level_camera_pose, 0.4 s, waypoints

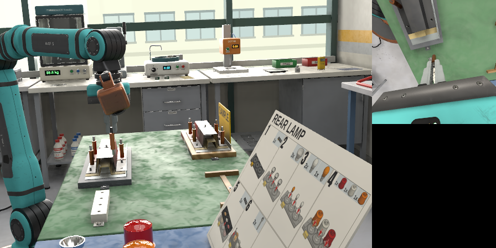R -215 270 1224, -1 100 0, 99 1 11, 7. Camera 442, -1 21 98, 100 4 0
R446567556499600500599501511007

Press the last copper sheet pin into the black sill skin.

R447569580499600500599501511000
